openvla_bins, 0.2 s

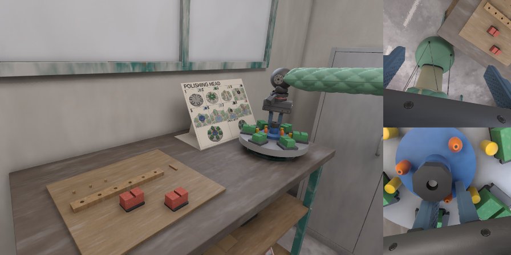R 359 -1 950, -3 94 33, -87 -19 46, 24. L -278 -216 191, -4 94 33, 46 -28 85, 110. Camera 401, 4 -94 -33

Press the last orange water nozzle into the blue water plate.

129 111 121 128 128 128 56 128 128 127 128 128 128 255
